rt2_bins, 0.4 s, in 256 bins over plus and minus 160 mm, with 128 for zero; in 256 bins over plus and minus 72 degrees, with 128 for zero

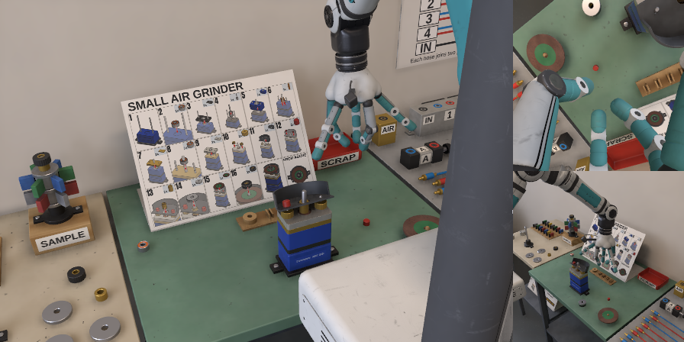R 570 -110 230, -15 -3 -99, 99 6 -15, 28, tips 0 -22 147, 113 -37 129, 13 18 147, -13 18 147, -109 -36 133. Base. Camera -272 417 775, 80 -29 -53, -37 -93 -5

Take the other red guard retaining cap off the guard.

0 123 162 179 144 131 197 209 128 128 128 128 128 128 128 128 128 128 128 128 127 128 127 128 128 128
